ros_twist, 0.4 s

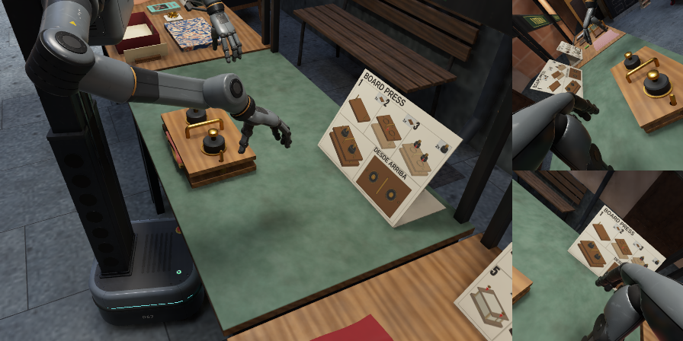R 470 -315 221, -1 0 -100, 94 34 -1, 96, tips 16 -12 122, 29 102 125, 6 105 125, -18 105 121. L 390 247 223, 1 0 -100, -48 88 0, 96, tips 16 12 122, 29 -105 124, 6 -105 124, -18 -105 121. Base. Camera 367 -1217 899, 7 76 -65, 99 -10 -1

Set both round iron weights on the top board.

right_twist: {linear: {x: 0.035, y: -0.068, z: 0.003}, angular: {x: -0.01, y: -0.01, z: -0.13}}
right_gripper: {position: 0.096}
right_thumb: {thumb_x: 0.002, thumb_y: -0.001, thumb_z: 0.002}
right_index: {index_x: -0.002, index_y: -0.001, index_z: 0.001}
right_middle: {middle_x: 0.000, middle_y: 0.001, middle_z: 0.000}
right_ring: {ring_x: 0.000, ring_y: 0.003, ring_z: 0.000}
left_twist: {linear: {x: 0.021, y: 0.058, z: 0.001}, angular: {x: 0.00, y: 0.00, z: 0.00}}
left_gripper: {position: 0.096}
left_thumb: {thumb_x: 0.002, thumb_y: 0.001, thumb_z: -0.001}
left_index: {index_x: 0.000, index_y: -0.001, index_z: -0.001}
left_middle: {middle_x: 0.000, middle_y: -0.001, middle_z: 0.001}
left_ring: {ring_x: 0.000, ring_y: -0.001, ring_z: -0.001}
cmd_vel: {linear: {x: 0.000, y: 0.000}, angular: {z: 0.000}}
